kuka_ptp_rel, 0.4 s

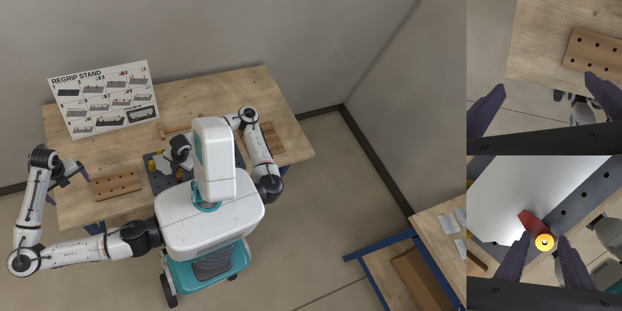R joints 90 14 -87 114 -89 93 -26, 323 5 72, 1 1 -100, -80 -59 -1, 44. L joints 60 81 -35 113 96 -114 52, 354 422 169, 1 0 -100, 35 -94 0, 128. Torso joints 360. Base. Camera -234 197 1328, 39 -32 -87, -40 -90 15

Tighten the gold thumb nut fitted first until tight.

R: PTP_REL {A1 0.01, A2 0.02, A3 -0.02, A4 0.03, A5 0.01, A6 -0.03, A7 -0.26}
R: GRIP(39.3)
